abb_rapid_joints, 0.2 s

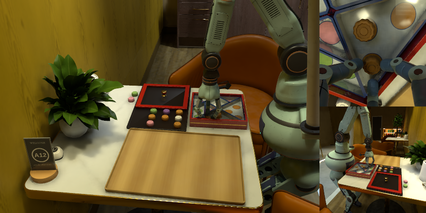R joints -6 19 142 -8 9 -86, 267 33 795, 0 0 -100, -18 98 0, 30, tips 0 -25 146, 19 10 147, -20 12 146. Torso joints 230. Base. Camera 93 1235 1538, 26 -82 -50, -96 -29 -2
MoveAbsJ [-6.3,19.3,142.5,-8.0,8.7,-86.1], vmax, fine, tool0;
g_MoveTo 30.3;
Set_thumb [0.0,-24.7,146.4];
Set_index [18.8,10.5,146.6];
Set_middle [-20.1,11.8,146.4];
Set_torso [230.0];
Set_base [0.0,0.0,0.0];

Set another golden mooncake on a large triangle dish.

g_MoveTo 31.5;
Set_thumb [0.0,-23.6,146.4];
Set_index [20.8,12.5,146.6];
Set_middle [-20.5,12.3,146.4];
Set_base [-0.2,0.1,0.0];
